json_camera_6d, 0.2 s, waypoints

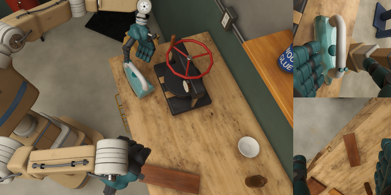R -76 239 735, 0 40 92, 45 -82 36, 156, tips 0 -96 181, 43 93 184, 14 93 184, -14 93 184, -43 93 184. L -59 -222 1214, -18 85 49, -70 23 -67, 90, tips 0 60 180, 43 -56 183, 14 -56 183, -14 -56 183, -43 -56 183. Camera 1211, 0 -40 -92
{"right": {"position": [-0.076, 0.239, 0.735], "rotation": [-0.892, -0.414, 0.180, 0.451, -0.817, 0.358], "gripper": 0.156, "thumb": [0.000, -0.096, 0.181], "index": [0.043, 0.093, 0.184], "middle": [0.014, 0.093, 0.184], "ring": [-0.014, 0.093, 0.184], "little": [-0.043, 0.093, 0.184]}, "left": {"position": [-0.059, -0.222, 1.214], "rotation": [0.689, 0.465, -0.556, -0.701, 0.232, -0.674], "gripper": 0.090, "thumb": [0.000, 0.060, 0.180], "index": [0.043, -0.056, 0.183], "middle": [0.014, -0.056, 0.183], "ring": [-0.014, -0.056, 0.183], "little": [-0.043, -0.056, 0.183]}}

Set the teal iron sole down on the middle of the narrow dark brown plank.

{"right": {"position": [-0.076, 0.238, 0.736], "rotation": [-0.892, -0.414, 0.180, 0.452, -0.817, 0.359], "gripper": 0.156, "thumb": [0.000, -0.096, 0.181], "index": [0.043, 0.093, 0.184], "middle": [0.014, 0.093, 0.184], "ring": [-0.014, 0.093, 0.184], "little": [-0.043, 0.093, 0.184]}, "left": {"position": [-0.059, -0.223, 1.215], "rotation": [0.689, 0.466, -0.556, -0.701, 0.234, -0.673], "gripper": 0.090, "thumb": [0.000, 0.060, 0.180], "index": [0.043, -0.056, 0.183], "middle": [0.014, -0.056, 0.183], "ring": [-0.014, -0.056, 0.183], "little": [-0.043, -0.056, 0.183]}}
